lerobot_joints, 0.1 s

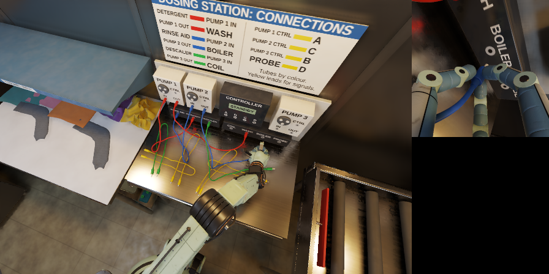R joints 24 45 89 -45 -34 85, 720 -224 972, 91 1 -42, 27 -79 55, 11, tips 0 -15 145, 10 5 145, -13 7 146. Torso joints 280. Base. Camera 199 -141 1909, 44 20 -88, 38 -93 -2
{"j1.pos": 23.6, "j2.pos": 45.3, "j3.pos": 89.1, "j4.pos": -44.8, "j5.pos": -33.8, "j6.pos": 84.5, "grip.pos": 8, "thumb_x.pos": 0.0, "thumb_y.pos": -14.8, "thumb_z.pos": 145.4, "index_x.pos": 10.4, "index_y.pos": 5.3, "index_z.pos": 145.2, "middle_x.pos": -12.5, "middle_y.pos": 7.3, "middle_z.pos": 145.9, "t1.pos": 280.0, "forward.pos": 0.0, "left.pos": 0.0, "turn_left.pos": 0.0}

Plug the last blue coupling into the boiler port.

{"j1.pos": 23.6, "j2.pos": 46.9, "j3.pos": 85.9, "j4.pos": -49.7, "j5.pos": -33.2, "j6.pos": 87.0, "grip.pos": 0, "thumb_x.pos": 0.0, "thumb_y.pos": -11.8, "thumb_z.pos": 144.4, "index_x.pos": 7.4, "index_y.pos": 4.4, "index_z.pos": 143.2, "middle_x.pos": -7.6, "middle_y.pos": 4.3, "middle_z.pos": 142.9, "t1.pos": 280.0, "forward.pos": 0.0, "left.pos": 0.0, "turn_left.pos": 0.0}
